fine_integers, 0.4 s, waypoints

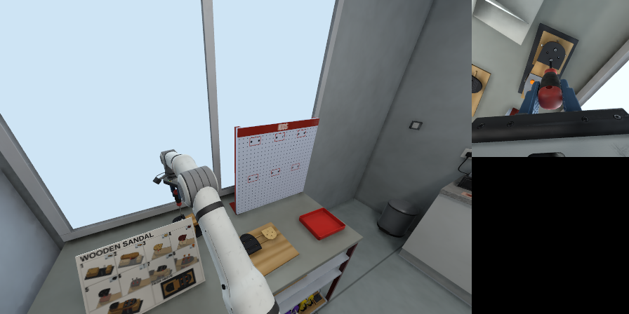R 752 112 292, 0 -1 -100, 77 64 0, 31. Base. Camera 7 112 843, 82 -38 -43, -42 -91 0
75162,11244,29176,13331,28385,-79,3090,0,0,0

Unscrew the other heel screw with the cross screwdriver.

75205,11256,29152,25446,18505,-136,2153,-1,-1,0
